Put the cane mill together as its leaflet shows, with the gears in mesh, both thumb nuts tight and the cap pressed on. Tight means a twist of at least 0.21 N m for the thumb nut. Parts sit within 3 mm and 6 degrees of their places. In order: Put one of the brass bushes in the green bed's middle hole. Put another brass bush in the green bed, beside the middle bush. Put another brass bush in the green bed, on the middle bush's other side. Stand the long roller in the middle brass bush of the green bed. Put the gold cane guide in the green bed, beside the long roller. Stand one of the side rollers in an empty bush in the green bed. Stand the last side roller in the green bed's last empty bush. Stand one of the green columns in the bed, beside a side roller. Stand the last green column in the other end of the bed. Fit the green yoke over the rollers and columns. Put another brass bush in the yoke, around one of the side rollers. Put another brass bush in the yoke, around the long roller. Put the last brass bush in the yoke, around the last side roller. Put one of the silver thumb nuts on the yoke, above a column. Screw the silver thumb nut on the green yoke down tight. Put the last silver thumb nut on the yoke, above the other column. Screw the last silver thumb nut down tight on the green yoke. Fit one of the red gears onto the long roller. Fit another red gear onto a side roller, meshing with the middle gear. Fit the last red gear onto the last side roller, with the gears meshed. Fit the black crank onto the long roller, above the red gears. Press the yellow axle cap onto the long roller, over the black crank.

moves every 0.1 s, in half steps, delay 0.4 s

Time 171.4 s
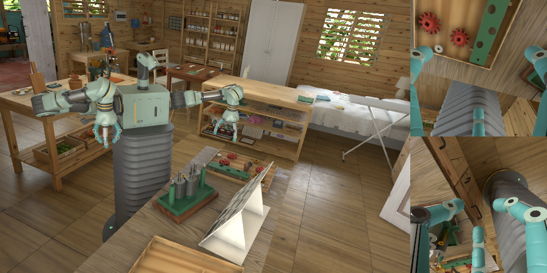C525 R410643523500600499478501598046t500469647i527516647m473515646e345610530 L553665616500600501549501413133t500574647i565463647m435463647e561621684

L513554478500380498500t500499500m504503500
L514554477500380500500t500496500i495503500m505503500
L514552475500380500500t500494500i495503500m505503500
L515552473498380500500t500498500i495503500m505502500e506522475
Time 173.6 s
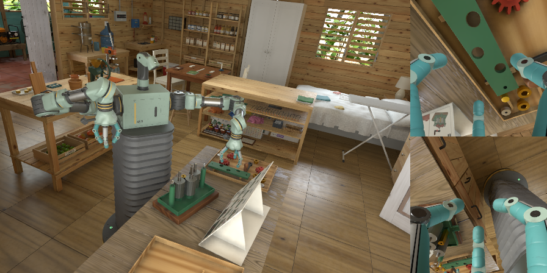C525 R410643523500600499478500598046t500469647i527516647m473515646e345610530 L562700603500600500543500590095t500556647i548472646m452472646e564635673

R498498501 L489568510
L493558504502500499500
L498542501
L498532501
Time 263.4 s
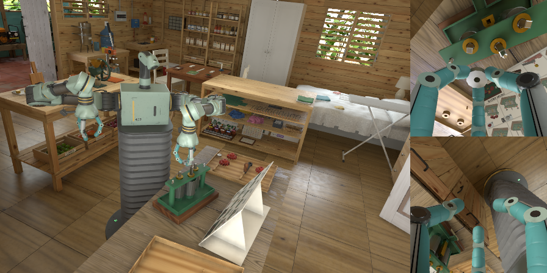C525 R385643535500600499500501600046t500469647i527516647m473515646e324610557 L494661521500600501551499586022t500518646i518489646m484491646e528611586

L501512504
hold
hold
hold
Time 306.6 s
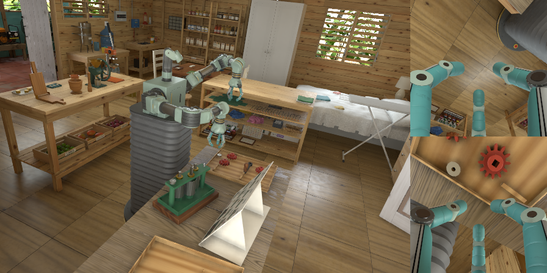C525 R540694638501600500466500406038t500473647i524514647m477514647e496630583 L566643723499600500427500432045t500531646i527485647m473485647e544592790

hold
R498498500500498500500
R507500514500484500500
R520502536500468500500
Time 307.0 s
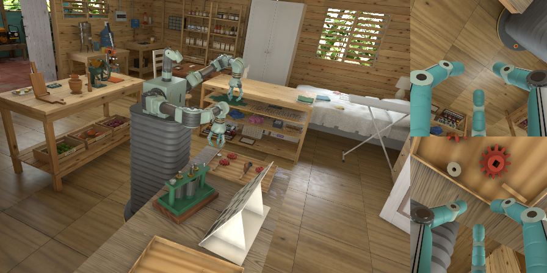C525 R540693639501600500467500406038t500473647i524514647m477514647e497630584 L567643724499600500427499432045t500531646i527485647m473485647e544593790

R539506561500446500500
R549512573500434500500
R541524561500442500500
R522536538500464500500
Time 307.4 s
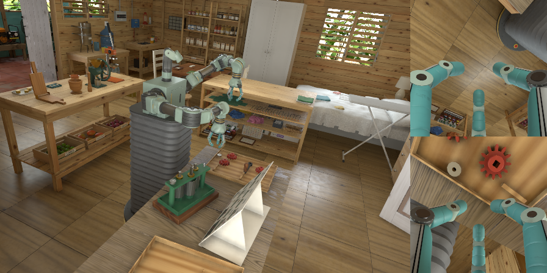C525 R540694639500600500469500405038t500473647i524514647m477514647e497630584 L566643723499600500427499432045t500531646i527485647m473485647e544592790

R507528514500484498500
hold
R496500499
hold
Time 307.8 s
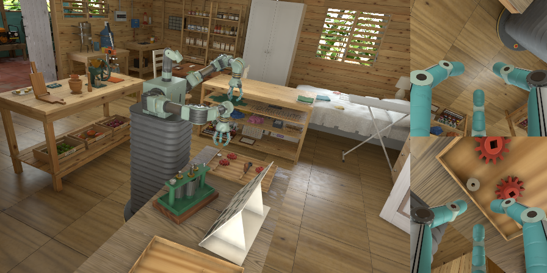C525 R548696651500600500504500400038t500473647i524514647m477514647e506629595 L567643724499600500427499432045t500531646i527485647m473485647e544592790

hold
R498498500
hold
hold
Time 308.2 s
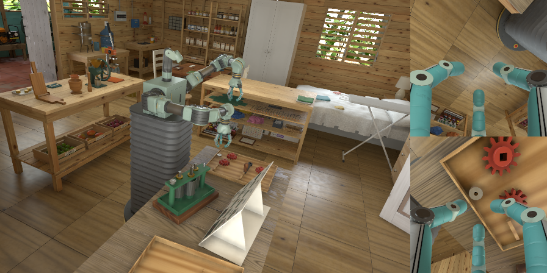C525 R550700653501600500511500401038t500473647i524514647m477514647e508632597 L566643724499600500427499432045t500531646i527485647m473485647e544592790

R499498498
hold
hold
hold
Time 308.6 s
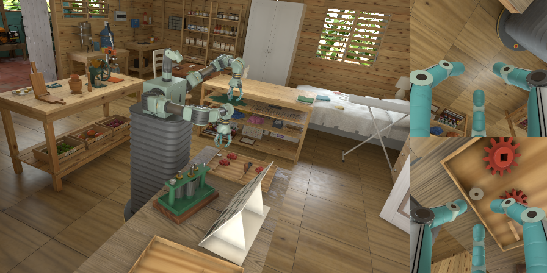C525 R550700653501600500511500401038t500473647i524514647m477514647e508632597 L567643724499600500427499432045t500531646i527485647m473485647e544592790

R500514500
R502532500
R504556499
R506566499t500496500i503502500m497502500
R506566501
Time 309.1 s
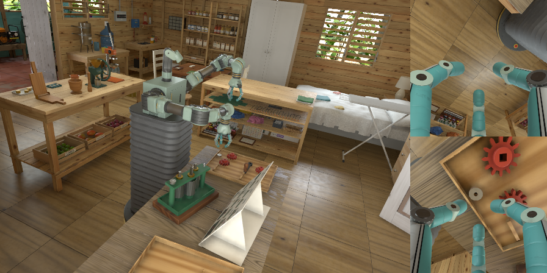C525 R550700653501600500511500401038t500473647i524514647m477514647e508632597 L567643724499600500427499432045t500531646i527485647m473485647e544592790

R501556502
R500542500
R496532499m499500500
R497518497
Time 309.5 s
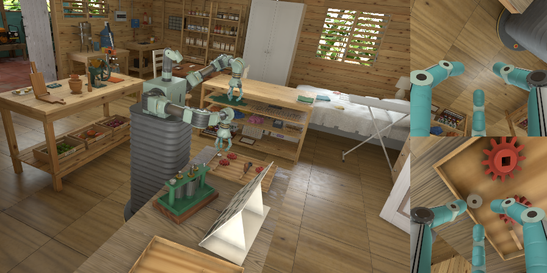C525 R551709653500600500511500401040t500472647i524514647m476514647e509637598 L567643724499600500427499432045t500531646i527485647m473485647e544592790

hold
hold
R498498500
hold
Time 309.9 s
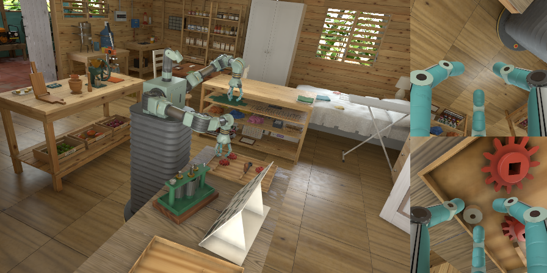C525 R552718653500600500511500401045t500469647i526515647m474515647e509643599 L567643724499600500427499432045t500531646i527485647m473485647e544592790

hold
hold
hold
R496496501
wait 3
R492498500t500504500i497498500m503498500
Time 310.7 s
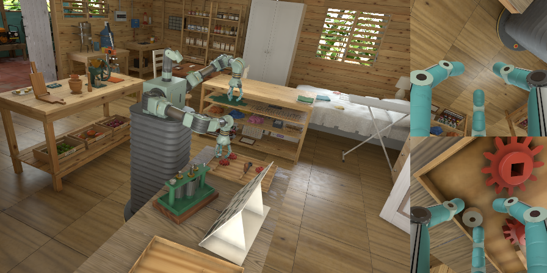C525 R552719653501600500511500401046t500469647i526515647m473515647e509644599 L567643724499600500427499432045t500531646i527485647m473485647e544592790

R487500501t500505499i494497498m506497498
R486500499t500503500i497498500m503498500
Rt500505500i496498500m504498500
Ri497498501
R498498500t500505500i496498500m504498500
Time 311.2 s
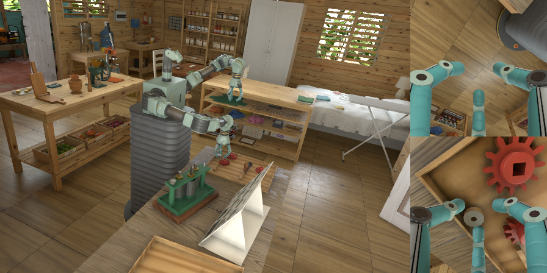C525 R551719653501600500511500401042t500471647i525515647m475515647e509644599 L567643724499600500427499432045t500531646i527485647m473485647e544592790

Rt500505500i496497500m504498500
Rt500501500i495497500m502499500
Rt500499500m499500500
Ri495497500
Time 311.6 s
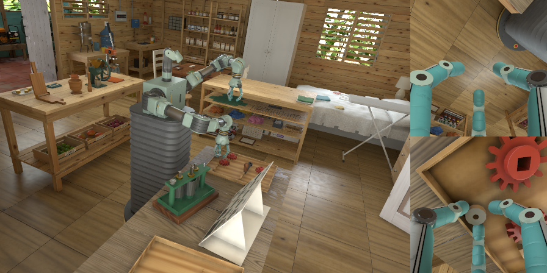C525 R550719653501600500511500401032t500476647i521512647m479512646e509644598 L566643724499600500427499432045t500531646i527485647m473485647e544592790

Rt500504499i496498498m504497498
Rt500510496i490494494m512493495
hold
Rt500510496i489494494m513492494
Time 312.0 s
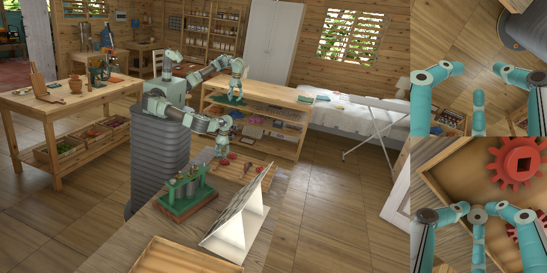C525 R550719653501600500511500401027t500478647i516509647m480512647e509644599 L567643724499600500427499432045t500531646i527485647m473485647e544592790

Rt500511495i487494493m515491492
R496494499t500512495i486493492m516490492
R496478499i485493492m517490492
R495458495t500512495
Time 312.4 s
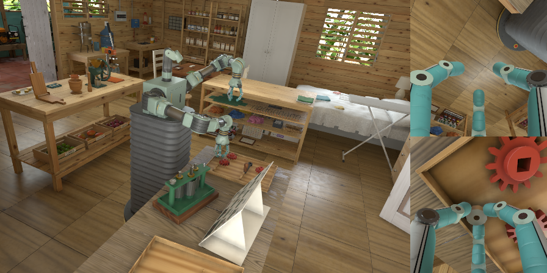C525 R550719653501600500511500401023t500480646i514507646m481511646e509644599 L567643724499600500427499432045t500531646i527485647m473485647e544592790

R488440471500496500500m518489491e484470474
R479434440500492500500t500513494i484492491e468458451
R470430400500486500500m518489490e442448425
R461430376500482500500t500514493i483492490m519488489e426444415
R457428360500480500500t500516493i481491489m522487488e409446409
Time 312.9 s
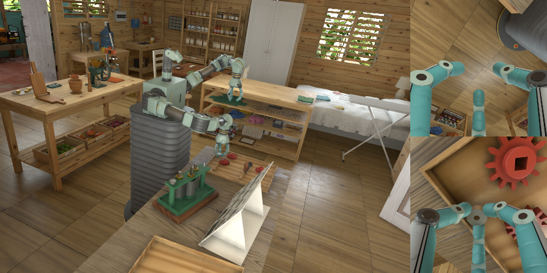C525 R550715653501600500511500401022t500480646i514507645m481511646e508641597 L567643724499600500427499432045t500531646i527485647m473485647e544592790

R455430358500480500500t500516492i480491488m522487487
R454434356500480502500
R454434356500480502500m522486487
R453432358500480502500
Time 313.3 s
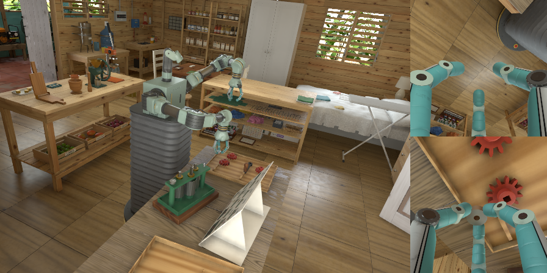C525 R546705639501600500518500402022t500481646i514507645m481511646e499634586 L567643724499600500427499432045t500531646i527485647m473485647e544593790

R455434360500480500500
R455434360498480500500
R457434360498480500500
R457430360498480501500
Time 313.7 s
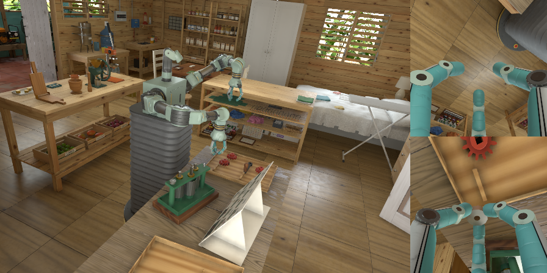C525 R538693613501600500530500405022t500481646i514507645m481512646e481624572 L566643724499600500427499432045t500531646i527485647m473485647e544592790

R456432362500480502500
R457436369500480502500
R461450380498480500500t500515493i480492489
R472480411498486500500
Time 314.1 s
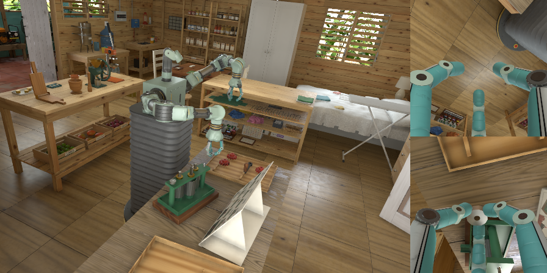C525 R530680584501600500543500410022t500481646i514507645m481511646e459616563 L566643724499600500427499432045t500531646i527485647m473485647e544593790

R484510447498492500500
R492520480498496501500
hold
hold
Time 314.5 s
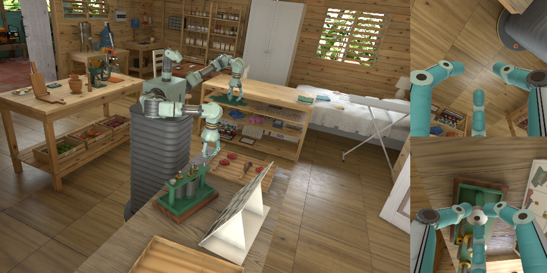C525 R523670563501600501553500415022t500481646i514508645m481511646e452613562 L566643723499600500427499432045t500531646i527485647m473485647e544592790

hold
hold
hold
hold
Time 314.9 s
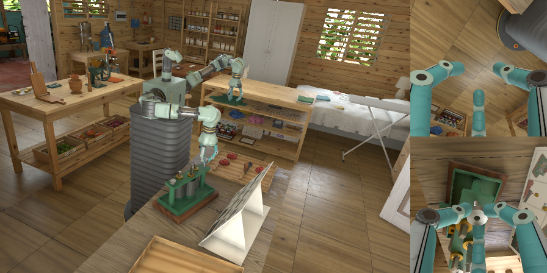C525 R521673556501600500556500417022t500481646i514508645m481511646e450614561 L566643723499600500427500432045t500531646i527485647m473485647e544592790

hold
R501496504
hold
R499496504i480493489m523487486
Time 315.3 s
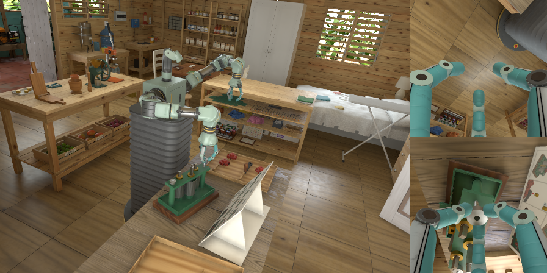C525 R521672556501600500556499417022t500481646i514508645m481511646e450614561 L566643723500600500427500432045t500531646i527485647m473485647e544592790

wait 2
R494506501
R490514500
R490518500
R494516501
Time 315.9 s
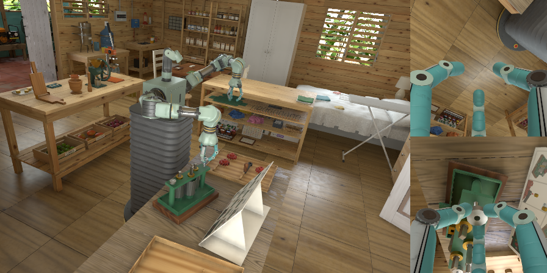C525 R521672556501600500556499417022t500481646i514508645m481511646e450614561 L566643723499600500427499432045t500531646i527485647m473485647e544592790

R498514501
R498512501
R498510501
hold
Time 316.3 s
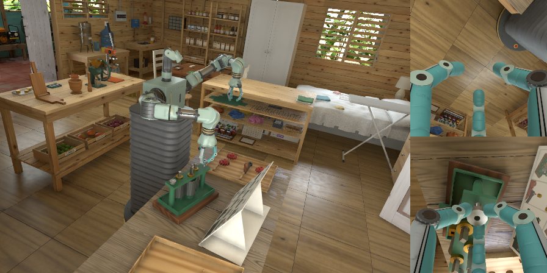C525 R520675556500600500556499417022t500481646i514508645m481511646e449615561 L566643723499600500427500432045t500531646i527485647m473485647e544592790

hold
hold
Ri480494490
hold
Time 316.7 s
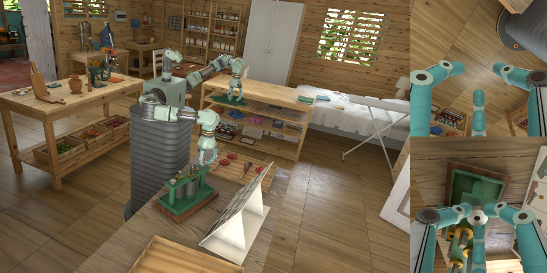C525 R520678556500600500556499417022t500481646i514508645m481512646e449616561 L566643724499600500427499432045t500531646i527485647m473485647e544592790

R498500501
R498504501
R498508501
R498508501500508500500
R496506499500548500500
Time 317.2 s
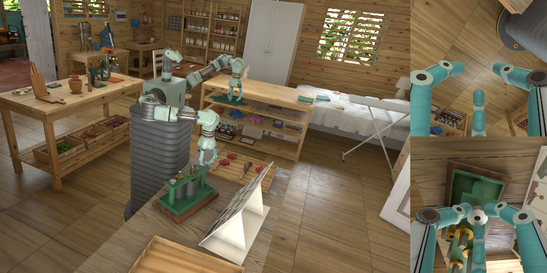C525 R520678556501600500556499417022t500481646i514508646m481512646e449617561 L566643724499600500427499432045t500531646i527485647m473485647e544592790

R497502497500596500500
R497502495502630500500
R497502495502640499500i478494489m522485486
R495502495502642499500
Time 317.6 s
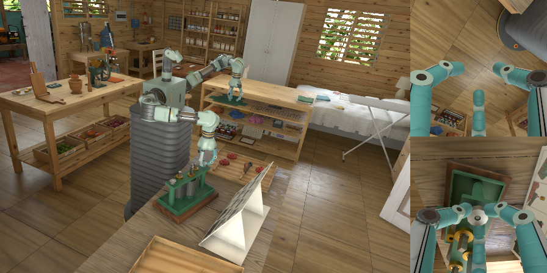C525 R520679556501600500555499417022t500482646i514508646m482512646e449617560 L566643724499600500427499432045t500531646i527485647m473485647e544592790

R495502495500642500500
R495502497500644500500
R493502496500644500500
R492502498500642498500
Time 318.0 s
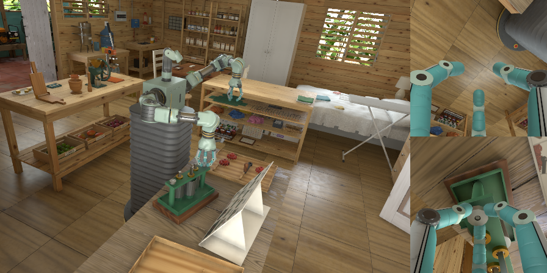C525 R521679555501600500492500400022t500482646i514508646m482512646e449619560 L566643724499600500427499432045t500531646i527485647m473485647e544592790

R492502498502642499500
R492502500502642500500
R492502500502644500500
R493502503500644500500
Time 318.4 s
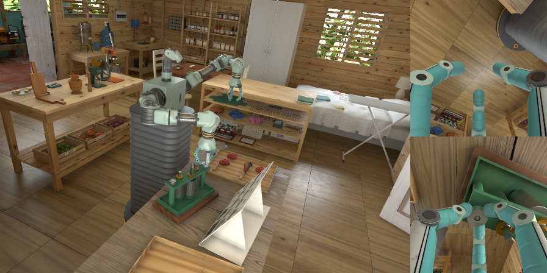C525 R520679555501600499418500443022t500481646i514508646m481511646e449622560 L566643724499600500427499432045t500531646i527485647m473485647e544592790

R493502503500642500500
R493502503500642500500t501514493i480494489m524487485
R495502505502642500500
R495502505500644500500
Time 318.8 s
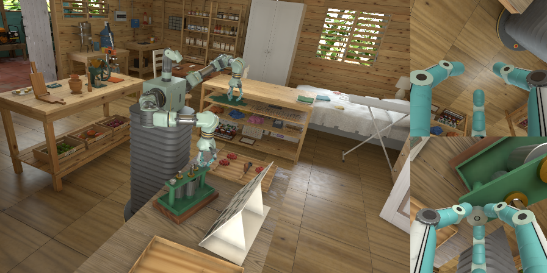C525 R519679555501600500407501537022t500481646i513508646m481511646e448625559 L566643724499600500427499432045t500531646i527485647m473485647e544592790

R495502505502644500500
R497502505500642500500
R497502503502642500500
R499502504500642500500
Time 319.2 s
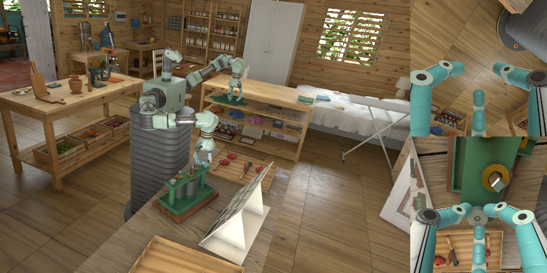C525 R519679555501600500458501591022t500482646i513508646m481512646e448627559 L566643724499600500427499432045t500531646i527485647m473485647e544592790

R499502504500644500500
R501502502500642500500
R501502502502642499500t501513494i478495489m523485486
R502500500502642499500
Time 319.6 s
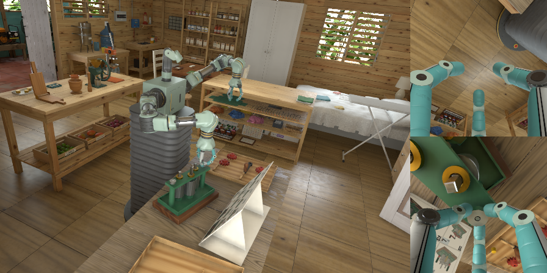C525 R519679556501600500543500590022t500482645i514509646m482512646e448631558 L566643724499600500427499432045t500531646i527485647m473485647e544592790

R500500500500636500500
R500500500500594500500
R498500500500548500500
hold
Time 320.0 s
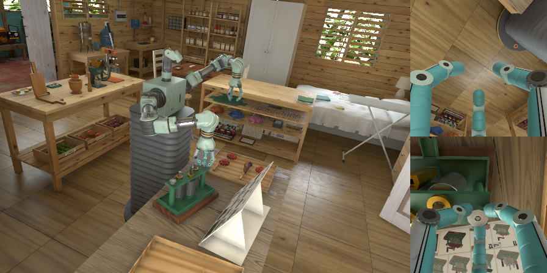C525 R519679556501600500597499525022t500482645i514509646m482513646e450634558 L566643724499600500427499432045t500531646i527485647m473485647e544592790

hold
hold
R496502499t500507497i489497495m512492494
Rt500501500i499500500m501500500
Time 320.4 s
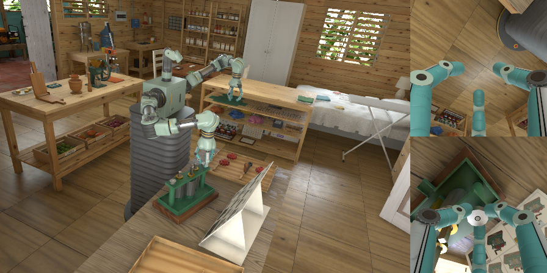C525 R520679556501600500593499463022t500482645i514509646m482512646e451637559 L567643724499600500427499432045t500531646i527485647m473485647e544592790

Rt500499500i501501500m499501500
Rt500497500i502501500m498501500
Rt500496500i502502500m497501500
Ri502502500
Rm499500500
Rm502499500
R498492501500474500500
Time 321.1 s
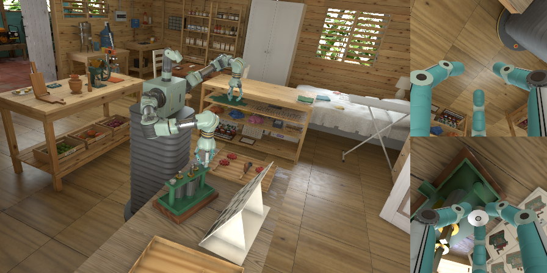C525 R520680556501600500593499462026t500480646i516510647m480514646e450638559 L566643724499600500427499432045t500531646i527485647m473485647e544592790

R498488500500428500500
R499488498500386500500t500499500i503501500m499500500
R498492500498366500500t500498500i504501500
R498496501498362500500
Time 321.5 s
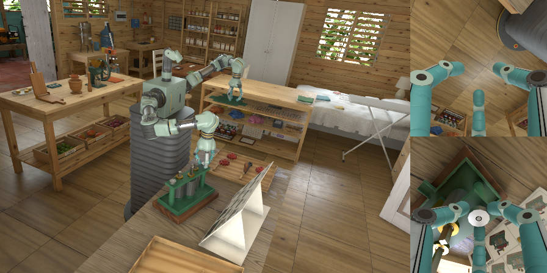C525 R520680556501600500593499462031t500477646i519512647m478514646e450638559 L566643723499600500427500432045t500531646i527485647m473485647e544592790

R498496501498360500500t500498501
R500496502498360500500m499499501
R500496502498360500500
R500498502498360501500
